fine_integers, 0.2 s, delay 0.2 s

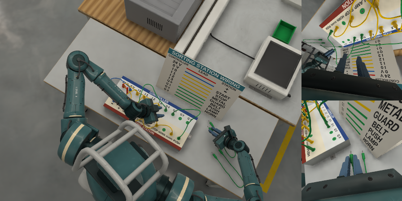R 449 -263 80, 25 67 -70, 94 -34 1, 10. L 367 14 222, 43 -44 -79, 71 71 0, 29. Base. Camera 57 -96 1511, 25 13 -96, 49 -87 1
44928,-26347,7954,-20852,-14662,-8804,1013,36728,1378,22175,9604,23170,-3343,2934,0,0,0

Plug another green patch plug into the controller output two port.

44518,-27891,12704,-19082,-17571,-6877,0,36721,1381,22167,9605,23173,-3344,2934,-9,-6,-2
